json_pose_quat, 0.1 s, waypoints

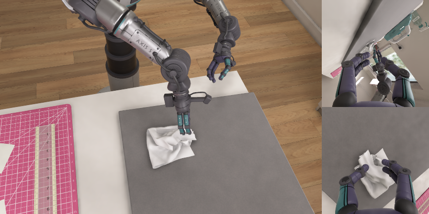R 472 -329 922, 39 -21 -90, 30 -89 34, 22, tips 0 -17 96, 8 16 96, -8 17 96. L 466 -133 921, 23 -93 -29, 74 -3 67, 18, tips 0 15 96, 8 -14 97, -8 -14 97. Camera 583 -679 1510, -28 51 -82, 85 52 3
{"right": {"position": [0.472, -0.329, 0.922], "rotation": [0.145, 0.957, 0.182, 0.175], "gripper": 0.022, "thumb": [0.000, -0.017, 0.096], "index": [0.008, 0.016, 0.096], "middle": [-0.008, 0.017, 0.096]}, "left": {"position": [0.466, -0.133, 0.921], "rotation": [0.573, 0.699, 0.397, -0.159], "gripper": 0.018, "thumb": [0.000, 0.015, 0.096], "index": [0.008, -0.014, 0.097], "middle": [-0.008, -0.014, 0.097]}}

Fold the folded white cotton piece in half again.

{"right": {"position": [0.474, -0.325, 0.919], "rotation": [0.130, 0.955, 0.208, 0.168], "gripper": 0.023, "thumb": [0.000, -0.018, 0.096], "index": [0.008, 0.017, 0.097], "middle": [-0.008, 0.017, 0.097]}, "left": {"gripper": 0.017, "thumb": [0.000, 0.015, 0.097]}}
